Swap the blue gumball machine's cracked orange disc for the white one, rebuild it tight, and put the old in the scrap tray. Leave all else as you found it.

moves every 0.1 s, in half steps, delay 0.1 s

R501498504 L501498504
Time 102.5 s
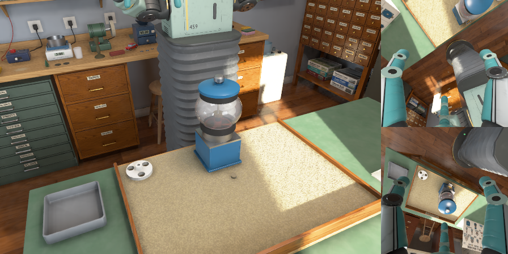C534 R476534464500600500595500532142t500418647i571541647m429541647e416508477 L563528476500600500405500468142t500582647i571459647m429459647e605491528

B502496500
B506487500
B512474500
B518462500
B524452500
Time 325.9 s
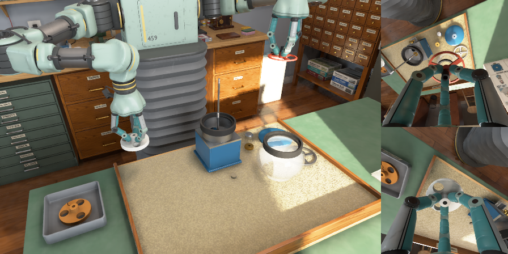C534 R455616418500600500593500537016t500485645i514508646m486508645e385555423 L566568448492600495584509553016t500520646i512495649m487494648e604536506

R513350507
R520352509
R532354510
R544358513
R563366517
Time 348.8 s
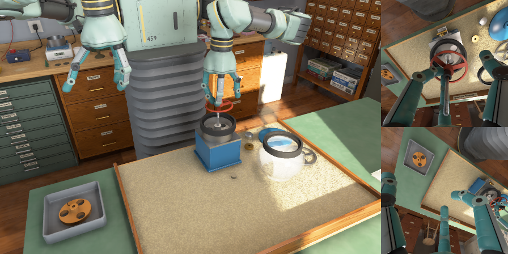C534 R453568400501600500593499537082t500399637i520512646m480511646e390523426 L517599432492600494585510552052t500582645i508495647m490495647e578558472

L513508510484498529500
L513510510484498529500
Rt500501500 L513514510481500532500
Rt500501500 L513514510478500535500
L513514510478500535500
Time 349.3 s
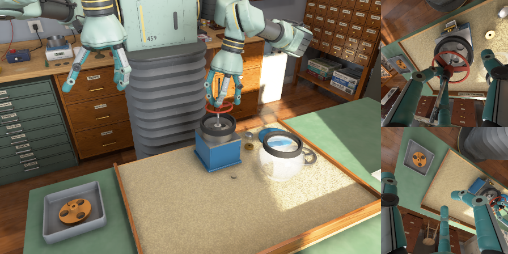C534 R453568400501600500593499537083t500399637i520512646m480511646e390523426 L518600432472595483580533550054t500584645i509494647m491493646e585570481

Rt500499499 L514512509481498532500
Rt500499500 L511516509485498525500
L510520507490498518500
L508528506
Rt500501501 L507536504
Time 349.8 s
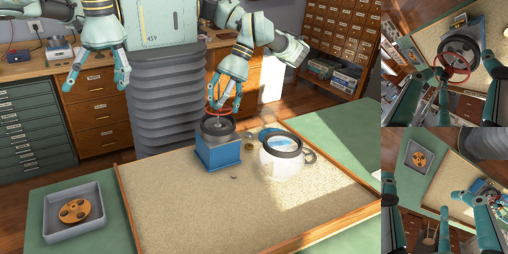C534 R453568400501600500593499537083t500398636i520512646m480511646e390523426 L518603433456585472573552545055t500584645i509494648m491492647e589584492

L507536504
L508534506
Rt500501500 L508528506
L508524506
L508520506
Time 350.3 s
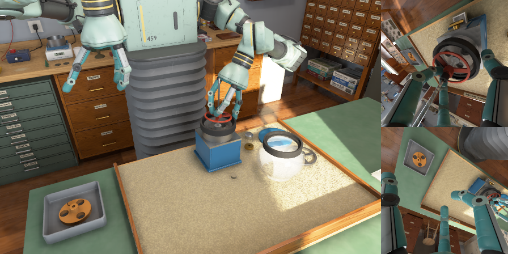C534 R453568400501600500593499537082t500400637i520512646m480511646e390523426 L518609432455584471572554544055t500584645i509494648m492492647e589589495

Rt500498499
hold
hold
Rt500501500
Rt500502501 L507504507
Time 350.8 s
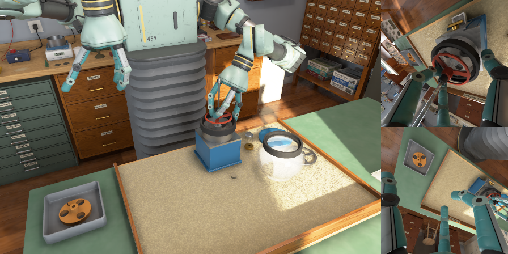C534 R453568400501600500593499537083t500398636i520512646m480511646e390523426 L518610432455584471572554544055t500584645i509493648m492491646e589590496

Rt500501500
Rt500499499 L507508507
L506514506
Rt500499500 L506518506
L504522507
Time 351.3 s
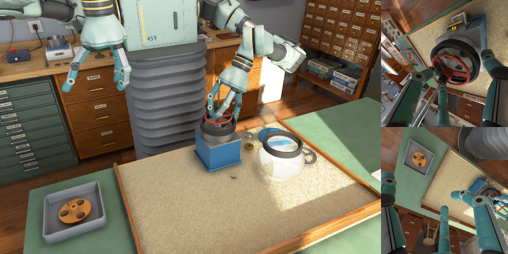C534 R453568400501600500593499537083t500398636i520512646m480511646e390523426 L518611432455584471572554544055t500584645i508493647m493491646e589590496

L504522507
Rt500501501 L504522507
L506518506t500506498m505511495
Li495506497
Rt500501500 Lt500506498m503511497
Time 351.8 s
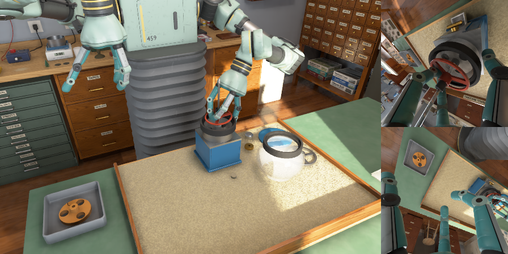C534 R453568400501600500593499537083t500399637i520512646m480511646e390523426 L517614432455584471572554544056t500587644i507494647m496489645e588592497

Lt500506498m500507499
Lt500505497m500506499
Rt500498499 Lt500506497i496506497m500507499
Lt500506496i504498500m496498500
Lt500504498
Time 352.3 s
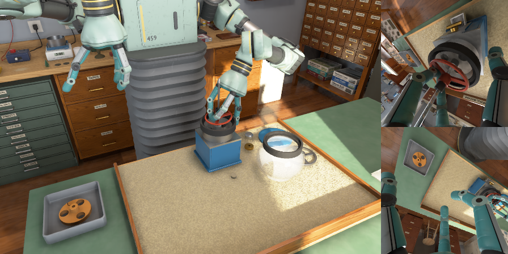C534 R454568400501600500593499537083t500398636i520512646m480511646e390523426 L517614432455584471572554544064t500596640i507492647m496488645e588592497

Rt500501501 Lt500504498i505499500m495500500
Li506502500m493503500
Li508504500
Rt500501500 Lt500499500m493504500
Rt500501500 Li507504499m493504500
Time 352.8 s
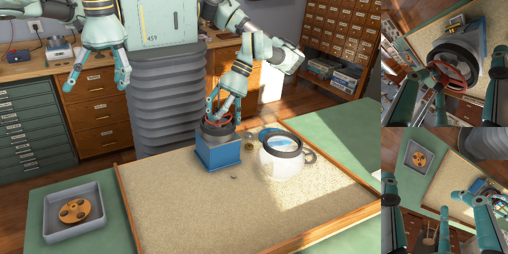C534 R454568400501600500593500537083t500399637i520512646m480511646e390523426 L518615433455584471572553545074t500601637i513488647m495484642e589592497

hold
Rt500498499
hold
hold
Rt500501501 L506492503t500501500i508495502m488501504
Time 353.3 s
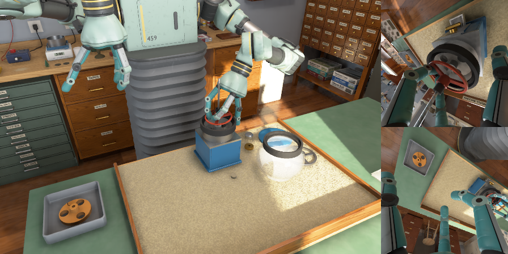C534 R454568400501600500593499537083t500398636i520512646m480511646e390523426 L518615433455585472572553545076t500600637i516488646m494484641e588592497

L506484503i508494502m486501505
L507474502i509494502m486501505
Rt500501500 L504472501501500499500t500499501i510496502m486501504
Rt500501500 L506472503503500497500i510497501m488501502
L507474504504500493500i507499500m491499500
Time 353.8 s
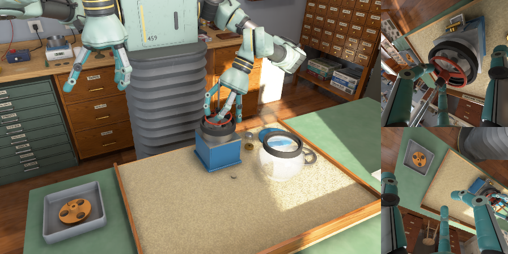C534 R454568400500600500593500537082t500399637i520512646m480511646e390523426 L519612433455585472572553545090t500600638i526481648m480484646e589590496

Rt500498499 L508478506506500492500t500499500i501501499m494496500
L510484507504500490500i498503499m497498500
L507488507504500493500t500501499m499500500
Rt500501501 Lt500502499i498502499
Lt500502499i499501499m500502501
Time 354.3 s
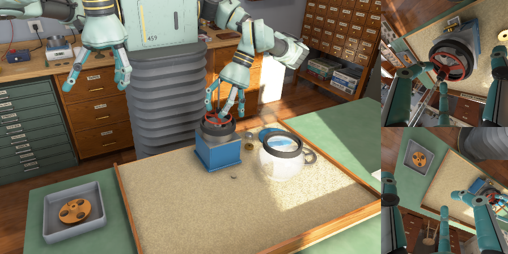C534 R454568400500600500593500537083t500398636i520512646m480511646e390523426 L520609433460588474574548547095t500600638i528483648m472482646e590586494

hold
Rt500501500 L499498501
Rt500501500 Lm500501500
hold
Rt500498499
L499498501
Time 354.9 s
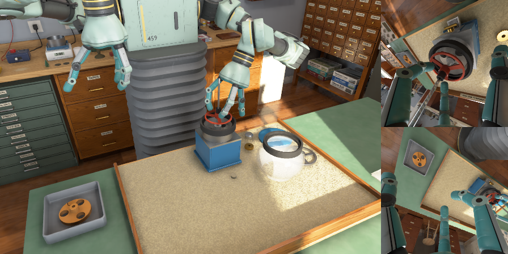C534 R454568400500600500593500537082t500400637i520512646m480511646e390523426 L520609433460588475575547547094t500601637i527484647m472484647e590585493

hold
Rt500501501 L499498501
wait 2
Rt500501500 L500500503
Rt500501500 L501504504
L503506506
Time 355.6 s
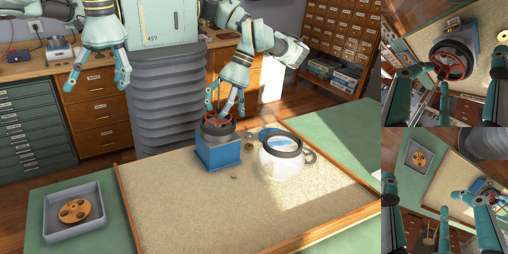C534 R454568400500600500593500537082t500399637i520512646m480511646e390523426 L520609433460588475575547547094t500601637i527484647m472484647e590585493

Rt500498499 L504508507
hold
hold
Rt500501501
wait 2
Rt500501500 Li496503501m504502501
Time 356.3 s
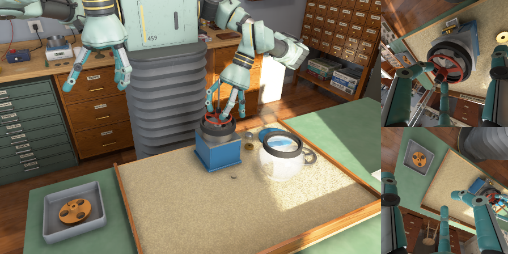C534 R454568400500600500593500537083t500399637i520512646m480511646e390523426 L521610434460588475575547547094t500601637i527484647m472484647e590586494

Rt500501500
Lm504502501
Rt500498499 Li496502501m504502501
Li496502501m504502501
Li496502501m504503501
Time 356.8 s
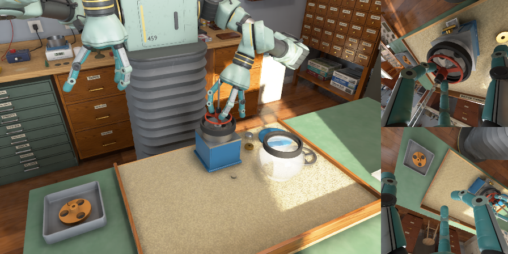C534 R454568400500600500593500537083t500398636i520512646m480511646e390523426 L521610434460588475575547547087t500601637i523487648m477486648e590586494

Rt500501501 Li495503500m505503500
Li494504499m506504499
Li494504499m507504499
Rt500501500 Li494504498m507504498
Rt500501500 Li493504498m507504498
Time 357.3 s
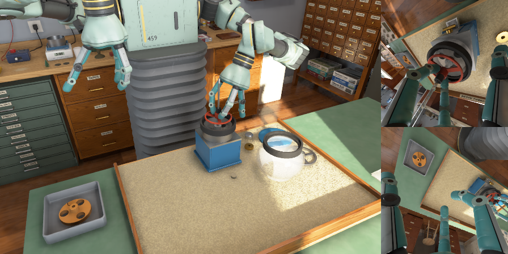C534 R454568400500600500593500537083t500399637i520512646m480511646e390523426 L521610434460588475575547547078t500601637i517491649m483490649e590586494

Lm507504497
Rt500498499 Lm507503497
Li494502498
hold
Rt500501501 L501500501
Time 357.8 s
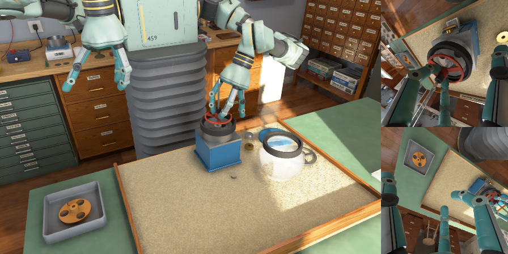C534 R454568400500600500593500537083t500398636i520512646m480511646e390523426 L521610434460588475575547547076t500601637i516492649m483491649e590586494

L500500500
L501500499
Rt500501500 L503500500
Rt500501500 L503500503
L503500506
Rt500498499
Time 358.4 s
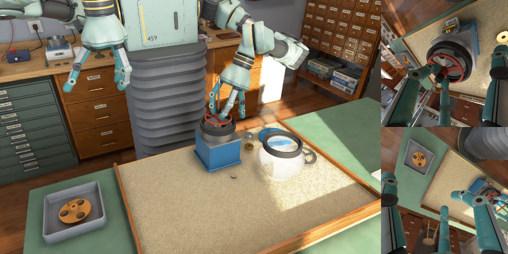C534 R454568400500600500593500537082t500400637i520512646m480511646e390523426 L521610434460588475575547547076t500601637i517492649m484492648e590586494

L500500506
hold
Rt500501501 L499500504
L497500503
L499502501
